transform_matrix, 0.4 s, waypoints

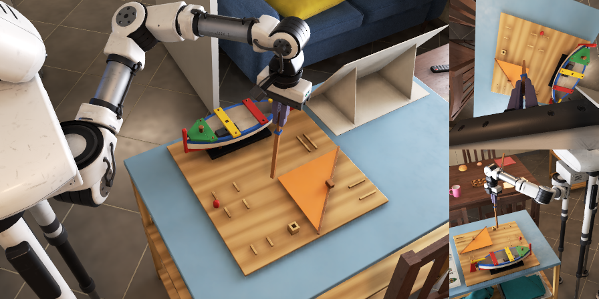R 695 -50 341, 0 0 -100, -48 88 0, 6. Base. Camera 243 -633 1073, 30 58 -76, 88 -47 -1
matrix: -0.875 -0.484 0.001 0.695 -0.484 0.875 -0.002 -0.050 0.000 -0.002 -1.000 0.341; gripper: 0.006
base: 0.000 0.000 0.000

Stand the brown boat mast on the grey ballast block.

matrix: -0.593 -0.806 0.005 0.694 -0.806 0.593 0.002 0.058 -0.005 -0.003 -1.000 0.353; gripper: 0.000
